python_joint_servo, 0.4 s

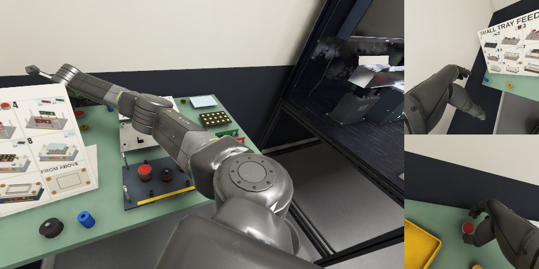R joints 83 32 -60 39 37 -62 77, 757 -433 46, 32 18 -93, 49 -87 0, 48, tips 15 15 124, 24 78 125, 7 78 125, -10 40 66, -22 39 59. L joints 119 36 -74 101 80 -99 63, 501 125 314, 0 0 -100, -100 0 0, 96, tips 15 12 123, 21 -106 124, 4 -106 125, -13 -107 122, -28 -104 102. Torso joints 216. Base. Head -67 40. Camera 86 -79 488, 22 -71 -67, -91 -39 11
right.servo_j([1.442, 0.552, -1.040, 0.673, 0.650, -1.074, 1.345])
right.gripper.move(0.048)
right.move_thumb(0.015, 0.015, 0.124)
right.move_index(0.024, 0.078, 0.125)
right.move_middle(0.007, 0.078, 0.125)
right.move_ring(-0.010, 0.040, 0.066)
right.move_little(-0.022, 0.039, 0.059)
left.servo_j([2.083, 0.623, -1.296, 1.764, 1.393, -1.731, 1.099])
left.gripper.move(0.096)
left.move_thumb(0.015, 0.012, 0.123)
left.move_index(0.021, -0.106, 0.124)
left.move_middle(0.004, -0.106, 0.125)
left.move_ring(-0.013, -0.107, 0.122)
left.move_little(-0.028, -0.104, 0.102)
torso.move(0.216)
base.move(0.000, 0.000, 0.000)
head.move(-1.172, 0.694)

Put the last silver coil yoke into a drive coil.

right.servo_j([1.433, 0.555, -1.039, 0.678, 0.647, -1.069, 1.350])
right.gripper.move(0.047)
right.move_thumb(0.015, 0.018, 0.124)
right.move_index(0.024, 0.076, 0.125)
right.move_middle(0.007, 0.076, 0.125)
right.move_little(-0.021, 0.039, 0.059)
